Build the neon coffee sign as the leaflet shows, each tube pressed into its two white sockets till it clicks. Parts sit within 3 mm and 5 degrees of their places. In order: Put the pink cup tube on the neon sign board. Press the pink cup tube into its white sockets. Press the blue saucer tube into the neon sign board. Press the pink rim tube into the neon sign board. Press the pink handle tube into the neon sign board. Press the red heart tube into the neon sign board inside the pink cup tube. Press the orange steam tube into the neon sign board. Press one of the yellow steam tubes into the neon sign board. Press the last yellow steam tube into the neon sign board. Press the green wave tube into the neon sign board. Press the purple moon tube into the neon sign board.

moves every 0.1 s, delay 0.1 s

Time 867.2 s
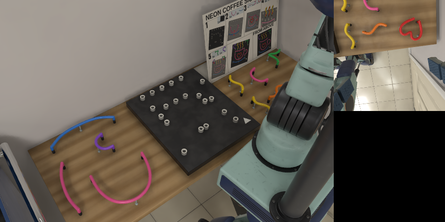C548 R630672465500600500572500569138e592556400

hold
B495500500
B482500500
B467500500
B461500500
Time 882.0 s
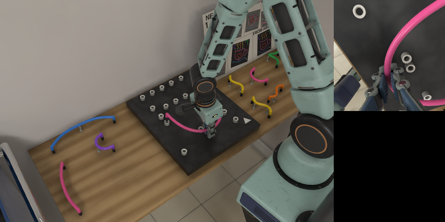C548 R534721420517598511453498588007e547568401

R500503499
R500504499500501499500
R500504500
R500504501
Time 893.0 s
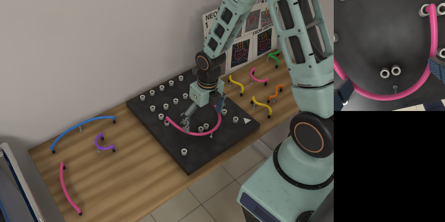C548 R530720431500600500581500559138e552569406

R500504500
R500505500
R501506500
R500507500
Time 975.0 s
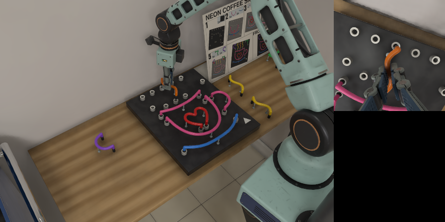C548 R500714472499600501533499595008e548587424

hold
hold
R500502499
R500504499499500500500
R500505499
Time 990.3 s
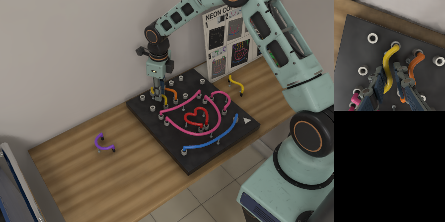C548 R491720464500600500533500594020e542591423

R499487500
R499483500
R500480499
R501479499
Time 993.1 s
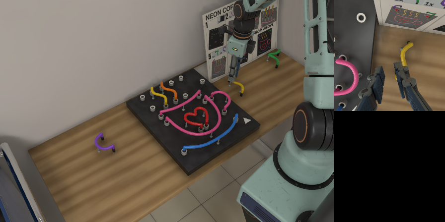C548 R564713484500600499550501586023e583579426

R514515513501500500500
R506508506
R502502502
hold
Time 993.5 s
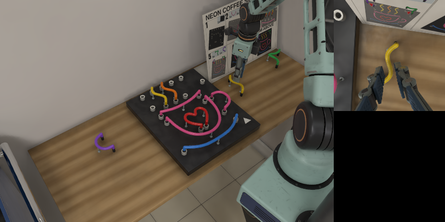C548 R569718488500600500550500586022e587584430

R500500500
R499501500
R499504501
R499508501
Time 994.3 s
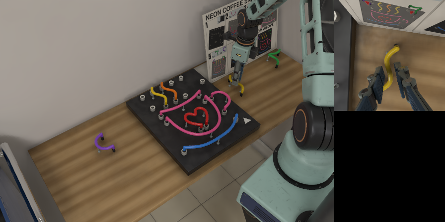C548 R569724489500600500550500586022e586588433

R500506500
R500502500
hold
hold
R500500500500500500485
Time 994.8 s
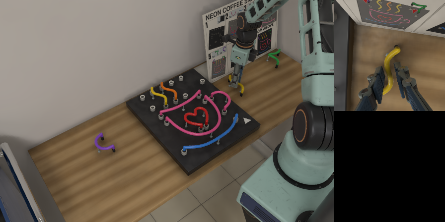C548 R569726489500600500550500586023e585590434

hold
hold
hold
hold
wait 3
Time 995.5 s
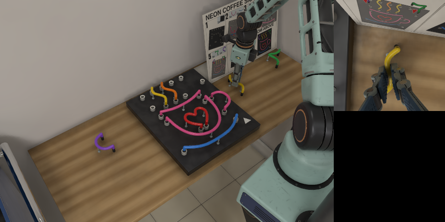C548 R569726489500600500550500586009e585590434

hold
R500500500500500500497
hold
hold
hold
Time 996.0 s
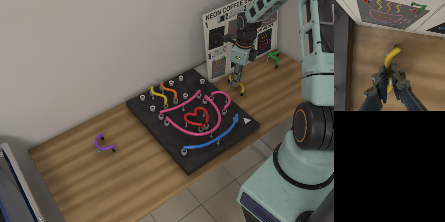C548 R569726489500600500550500586009e585590434

hold
R500491500
R499480500
R497468499
R494461497
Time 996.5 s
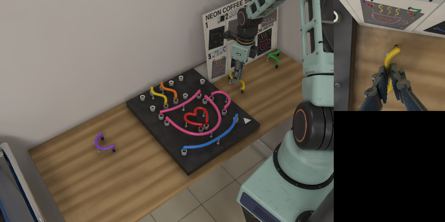C548 R568721489500600500550500586009e585587433

R488462491
R482467485
R475479480500498500500
R470489477499497500500
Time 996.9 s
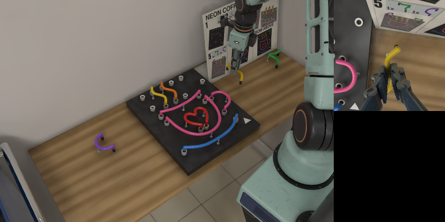C548 R562705484500600501550499587009e584577424

R465496476499495500500
R464499478500494500500
R463499480500493500500
R462499482499493500500
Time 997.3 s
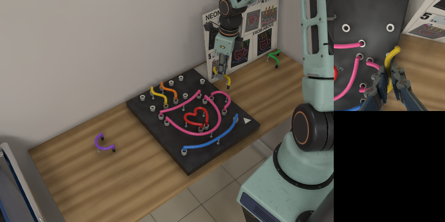C548 R547704474500600501543499590009e577572419

R461499486499494500500
R460500491500495500500
R460501500
R460502509499499501500
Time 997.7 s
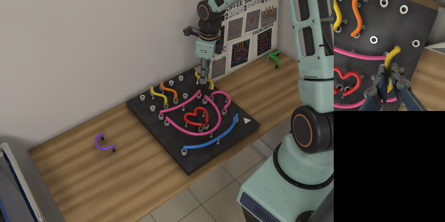C548 R530703469501600500535499594009e569572418

R462502515
R464504516
R469512515
R476520514501500500500
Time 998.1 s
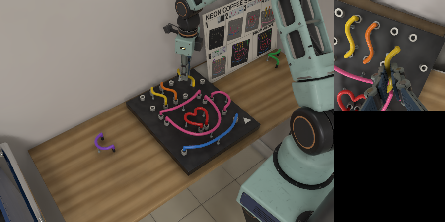C548 R514705475500600499535501594009e560580423

R485523509
R494519504
R500511502
hold
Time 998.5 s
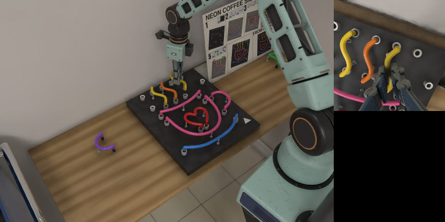C548 R508714479500600499535500594009e554589427

hold
hold
hold
R501501499
R502502499501500500500
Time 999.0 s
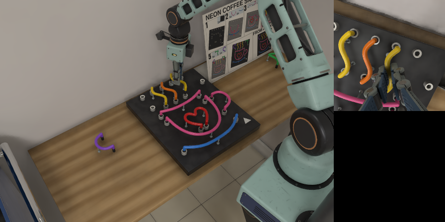C548 R509714479500600500535500594009e554589428

R502503500
R501504499
R500505499
R499504500
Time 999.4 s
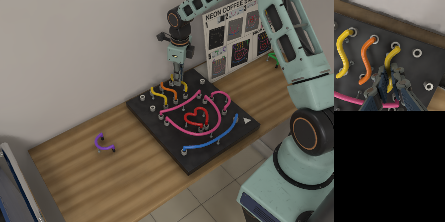C548 R509715478500600501535499594009e554589428

R499504501e502504504
R499504500
R500504500
R500503500
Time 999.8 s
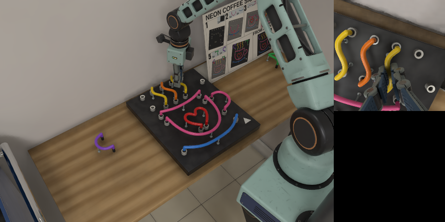C548 R509717478500600501535499594009e554590429

R500503500
R500503500
R500503500
R501502500
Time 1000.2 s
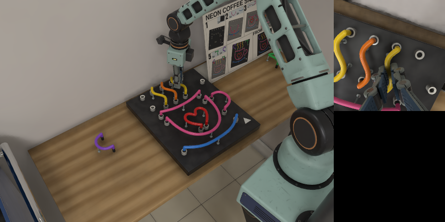C548 R509719478500600501535499594009e554591429

R500503500
R500504500
R500505500
R500506500
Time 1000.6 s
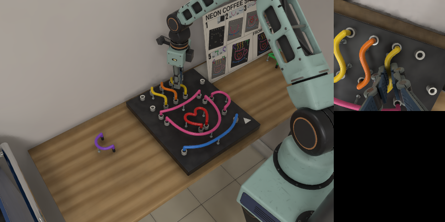C548 R509719478500600501535499594009e554591429

hold
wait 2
R500504499500500500511
hold
hold
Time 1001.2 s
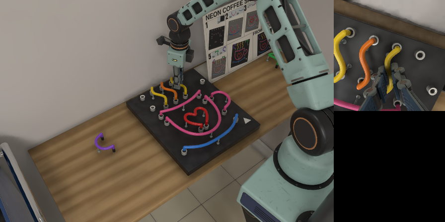C548 R509720478500600501535499594014e554591429

hold
hold
R500497500
R500492500
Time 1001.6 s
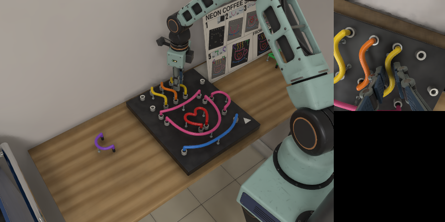C548 R509720478500600501535499594020e554592429

R500487500
R500482500
R500479500
R501479500
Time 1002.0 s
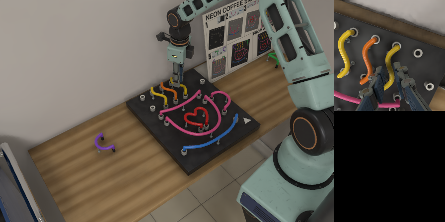C548 R509714478500600501535499594020e555589428

R501487500
R500495500
hold
hold
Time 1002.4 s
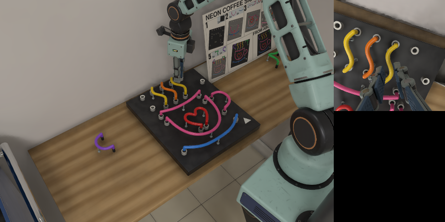C548 R509709478500600501535499594020e556585426

R507500497500500500504
R516500493500499500510
R527498489
R533497486499500500508
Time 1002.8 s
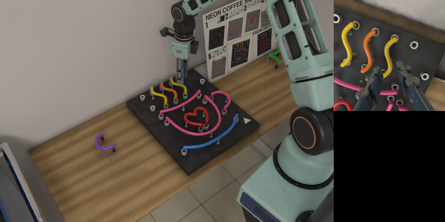C548 R514709476500600501534499594030e558583425

R536498486
R538499487499499499511
R539499491
R540500495499499500511
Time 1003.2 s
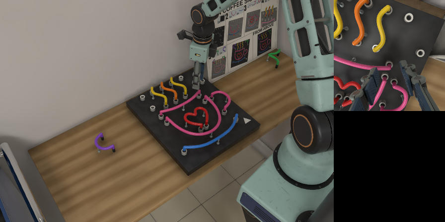C548 R529708470500600500533500594047e566576421

R541499500
R540498506500499500509
R540499511500499501500
R540501514500499501507
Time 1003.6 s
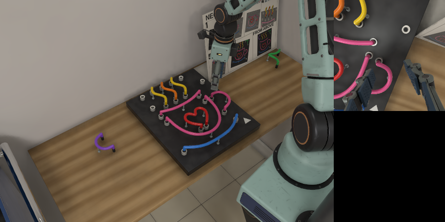C548 R547707471499600500532500595061e576573420

R538502516500499501500
R534502516500499501506
R535501518
R537501519501499500506
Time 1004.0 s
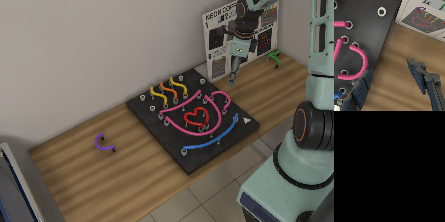C548 R563708478497600500531501595073e587574421

R536500522501499501500
R534499522501499501507
R534499523
R533499525501500501506
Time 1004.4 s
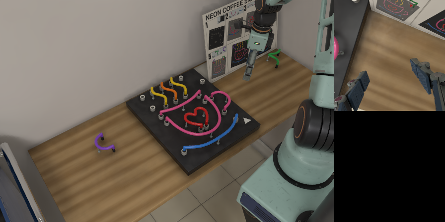C548 R579708488496600501529501596086e596578424

R533501526
R532501526500499501504
R529501527
R528501528501500500504e515521511
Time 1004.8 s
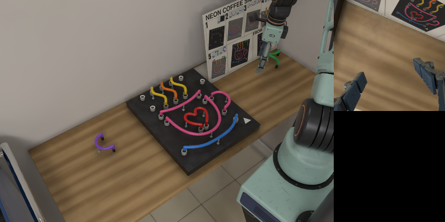C548 R593708499494600500528501596095e604585428

R528502529
R528503529501500499504
R527504529
R527504529500500500504
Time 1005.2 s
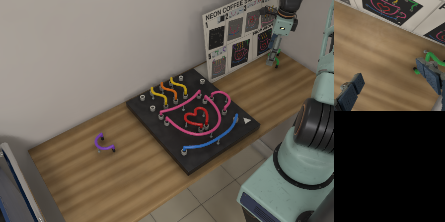C548 R605709512494600501528501596104e609595433

R526505529
R526507530
R523513529
R521518528
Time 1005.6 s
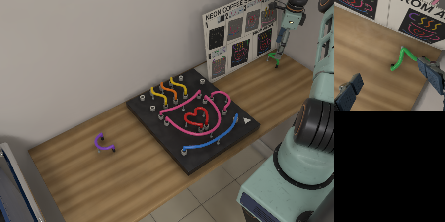C548 R616711524494600500528502596108e612611440

R514519521
R508517513502501499503
R504509507
R502503503501500499500
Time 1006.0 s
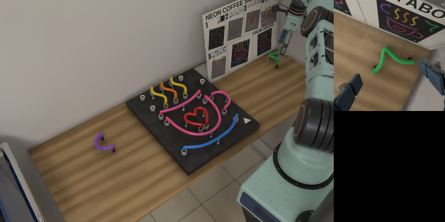C548 R622719532494600501529501596111e609634446

hold
hold
hold
hold
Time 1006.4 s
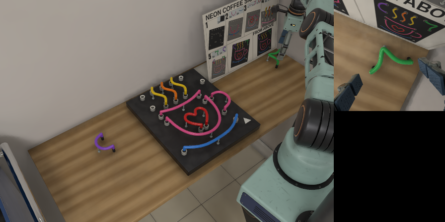C548 R622719532495600501528500596111e608636446

hold
R500504500e500506501
R500511500e500513501
R500515500e500515500
R500510501e500511500
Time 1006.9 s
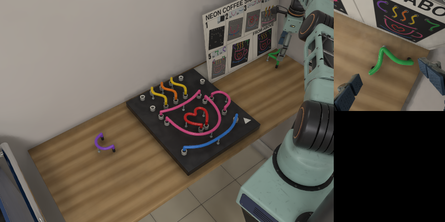C548 R622722532495600501528500596111e608638446

hold
hold
R500501500500500501500
R500503501500500502500
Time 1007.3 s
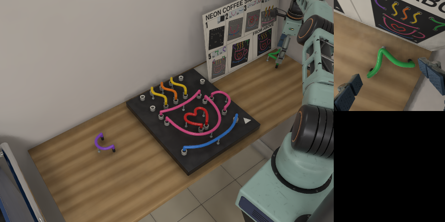C548 R622724532495600501529500596111e608641446

R500506502501500502500
R499508501501500502500
R500507500
R500507501
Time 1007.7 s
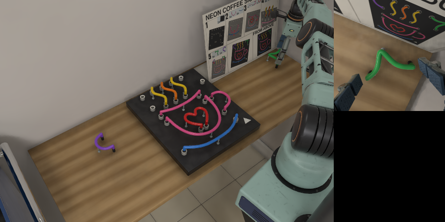C548 R622726533492600502528500596111e608645446

R500506501e494519501
R501505500e493521501
Re496513500
hold
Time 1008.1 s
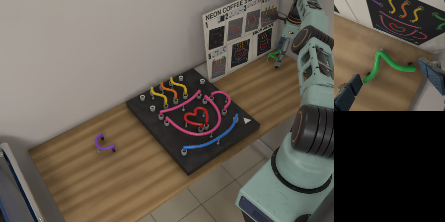C548 R622729533491600502529500596111e606651446

hold
hold
R500500500500500500482
hold
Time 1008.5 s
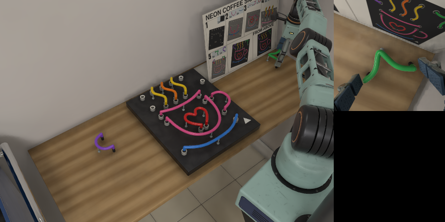C548 R622729533491600502529500596111e606652446

hold
hold
hold
hold
